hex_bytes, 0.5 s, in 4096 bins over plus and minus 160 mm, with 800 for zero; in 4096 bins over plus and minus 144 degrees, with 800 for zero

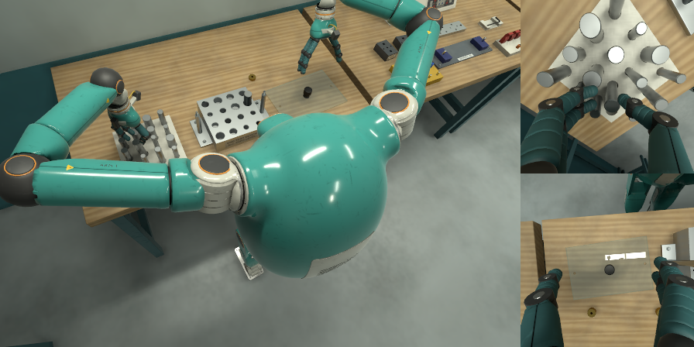R 266 724 788, 14 94 -31, -92 0 -40, 126, tips 0 -75 146, 12 74 147, -12 74 147. L -323 805 510, 0 100 0, 92 0 -38, 28, tips 0 24 145, 12 -21 146, -12 -22 147. Base. Camera 1771, 7 89 44, 100 -8 0

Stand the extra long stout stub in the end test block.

8008008008008008000008008008008008008008008008007D98317C58018017F6C5D800800800800800800800800800800800800
